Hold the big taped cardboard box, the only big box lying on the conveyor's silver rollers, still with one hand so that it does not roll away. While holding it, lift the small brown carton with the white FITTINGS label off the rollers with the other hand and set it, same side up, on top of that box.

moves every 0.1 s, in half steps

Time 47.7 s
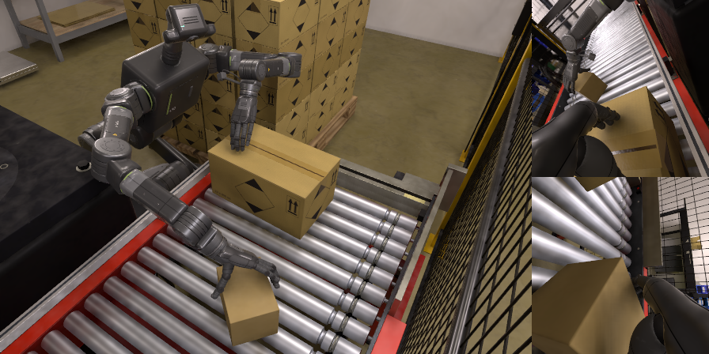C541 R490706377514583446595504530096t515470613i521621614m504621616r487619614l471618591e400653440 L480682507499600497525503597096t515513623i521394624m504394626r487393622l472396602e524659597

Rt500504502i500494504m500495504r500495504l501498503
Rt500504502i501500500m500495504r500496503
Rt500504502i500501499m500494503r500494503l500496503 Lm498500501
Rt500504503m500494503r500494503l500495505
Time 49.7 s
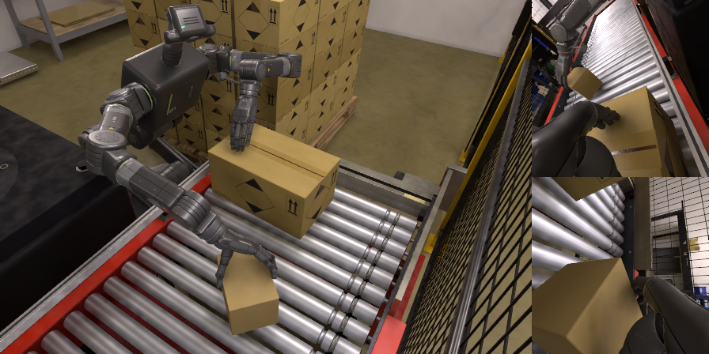C541 R490693379515583446595504531096t519484620i521614617m504611623r488610619l472608600e399647440 L480683507499600497525503597096t515512623i521394624m504393625r487393622l472396602e524658597

R496382542500490500500e486448508
R499382551500488500500t493536504i500484505r501492502
R500390558500486500500
R501396565500486500500 Lt501498500
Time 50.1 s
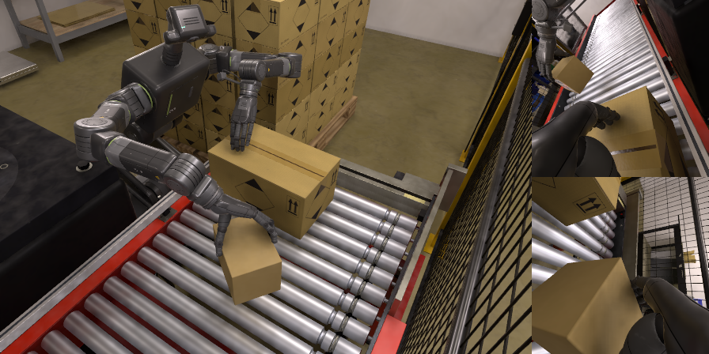C541 R490672388519583447592504539096t518485621i521615617m505612623r488611619l472608600e394637442 L480683507499600497525503597096t515512623i521394624m504393625r487393622l472396602e524659597

R497404572500486500500t493535504m500483502r501491503e481460512 Lt501497500
R497408581501486499500
R495418585501486499500t492534503r501490503 Lt500497501
R496432583500488500500r501489503 Lm500501501
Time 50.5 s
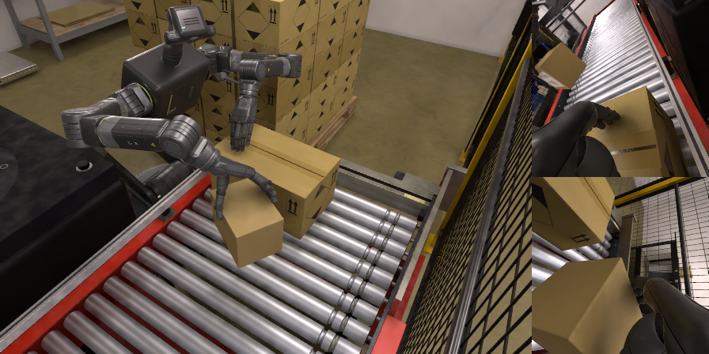C541 R489656403525583449588503548096t516484621i521615617m505612623r488611619l472608600e389630444 L480683507499600498525502597096t515510623i521394624m504393625r487393622l472396602e524659597

R495450579501490501500e486494502
R497466572501490501500
R497480555 Lm500502501
R498486530500496500500t493533503i500483506m499482502r501488503
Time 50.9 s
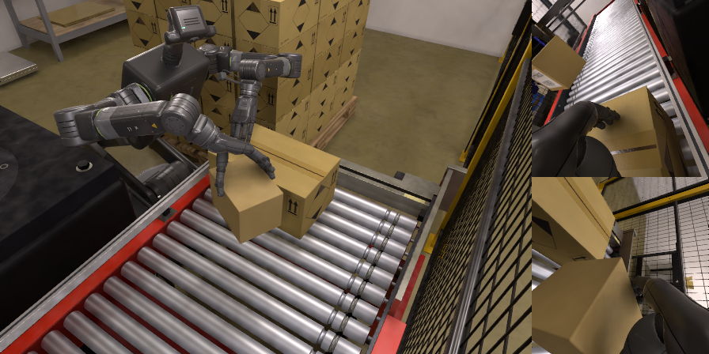C541 R489651415527583451585504552096t516485621i521615617m505612623r488611619l472608600e385629444 L480683507499600498525502597096t516510623i521394624m504393625r487393622l472396602e524659596

R497490511 Lt500498500
hold
hold
hold
Rt494531503i500483506r501487503
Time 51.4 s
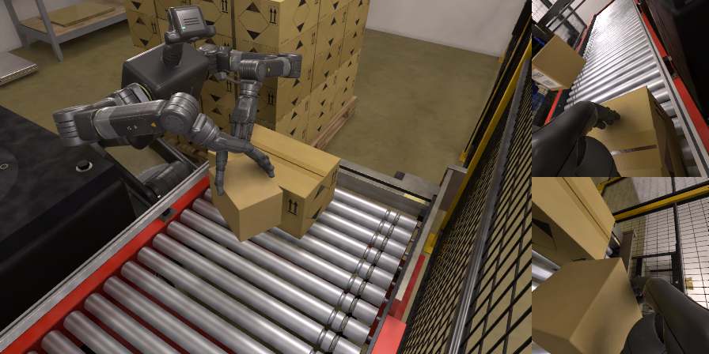C541 R489651416527583451585504553096t515485621i522615617m505612623r488611619l472608600e385629444 L480683507499600498525502597096t516510623i521394624m504393625r487393622l472396602e524659596

R501492504
Lm499503502
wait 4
Rt494530503m498481502 Lm499503501
hold
hold
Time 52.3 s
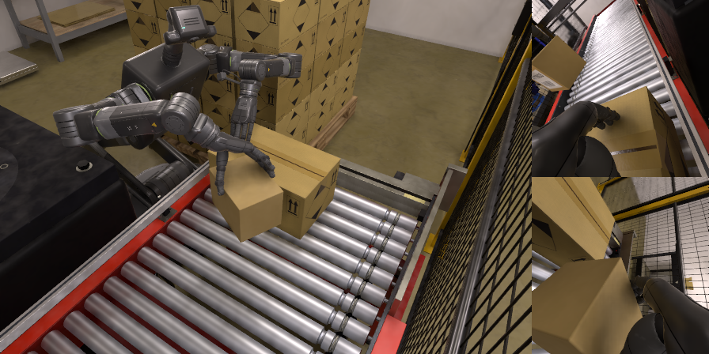C541 R489651416527583451585504553096t515485621i522615617m505612623r488611619l472608600e385629444 L480682507499600497525503597096t515510623i521394624m504393626r487393622l472396602e524659597

hold
hold
Rr501486504
Lm499503501
Lm499503500
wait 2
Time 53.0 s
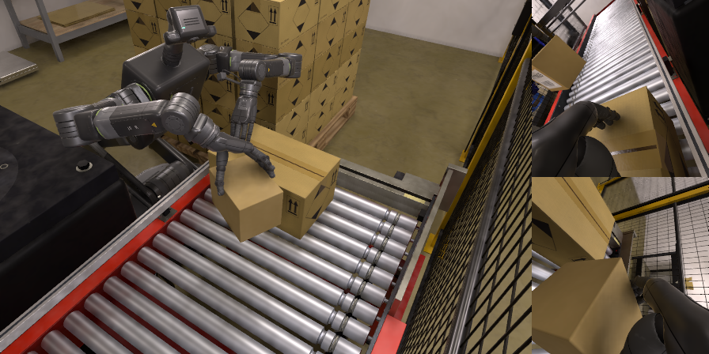C541 R489651416527583451585504553096t515485621i522615617m505612623r488611620l472608600e385629444 L480683507499600498525502597096t515510623i521394624m504393625r487393622l472396602e524659596

hold
Rt495530504r502486504
L500510506504500499500
Lm500503502
Rm498481502r501489503
Rr501491502 L500510503m500504502
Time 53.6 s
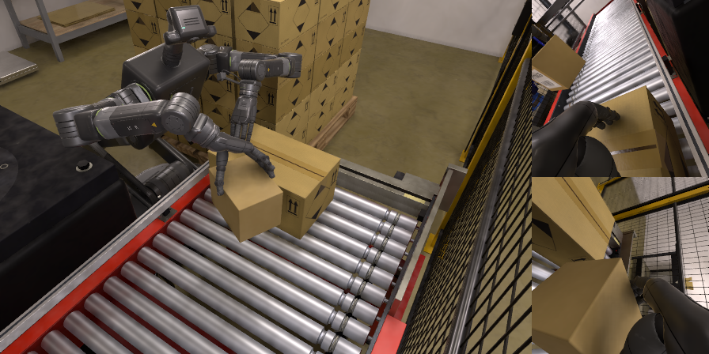C541 R489651416527583451585504553096t516483621i522614618m505612623r488610620l472608600e385629444 L480683507500600498525502597096t516509623i521394624m504393625r487393622l472396602e524659596

hold
hold
Rt496531504r501488503
Rr501487503
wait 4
Rr502487504
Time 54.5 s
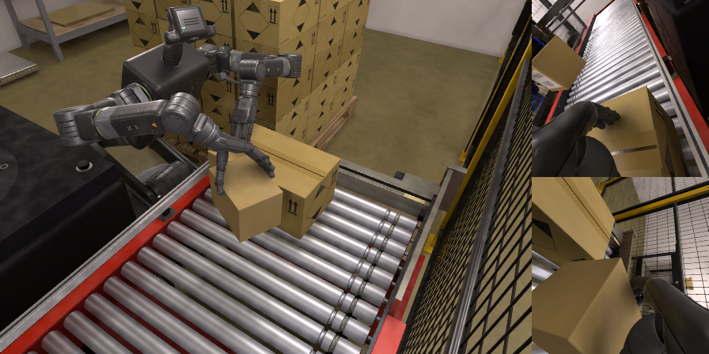C541 R489651416527583451585504553096t516484621i522614618m505611623r488610620l472608600e385629444 L480682507500600498525502597096t516510623i521394624m504393625r487393622l472396602e524659596

Lm499504502
hold
Rr502491502
hold
